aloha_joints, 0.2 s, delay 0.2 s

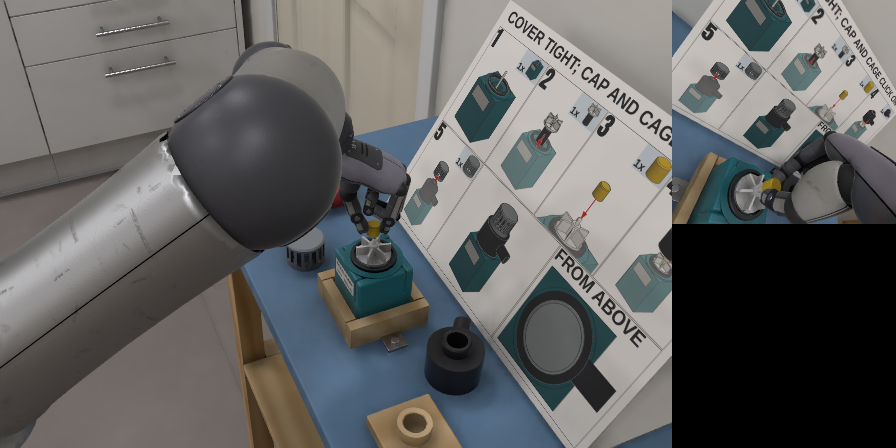R joints 127 12 61 105 -95 -75 112, 485 34 128, 0 -1 -100, 92 -39 0, 2, tips 13 29 104, 13 50 106, 6 38 52, -8 36 47. Torso joints 705. Base. Camera 218 -509 649, 29 70 -65, 92 -38 0
[2.220, 0.217, 1.057, 1.840, -1.652, -1.318, 1.956, 0.03, 0.013, 0.029, 0.104, 0.013, 0.050, 0.106, 0.006, 0.038, 0.052, -0.008, 0.036, 0.047, 0.705, 0.000, 0.000, 0.000]

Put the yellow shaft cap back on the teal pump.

[2.217, 0.217, 1.051, 1.843, -1.662, -1.310, 1.964, 0.00, 0.013, 0.040, 0.101, 0.015, 0.038, 0.102, 0.006, 0.038, 0.053, -0.008, 0.036, 0.047, 0.705, 0.000, 0.000, 0.000]
